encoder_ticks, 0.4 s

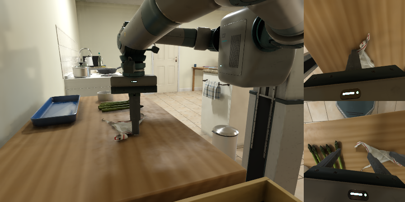R joints 97 13 -96 103 -85 84 -87, 533 31 65, 1 -1 -100, 6 100 -1, 110. L joints 99 45 -108 117 90 -77 -18, 538 222 16, 1 1 -100, 100 2 1, 0. Torso joints 676. Base. Camera 539 742 235, -10 -96 -24, -99 11 -2
3151,2195,951,3223,1080,3006,1063,110,3175,2556,820,3378,3070,1170,1849,0,676,0,0,2048

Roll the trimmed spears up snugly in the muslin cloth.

3151,2194,951,3222,1080,3006,1062,110,3172,2556,820,3377,3067,1172,1848,0,676,0,0,2048
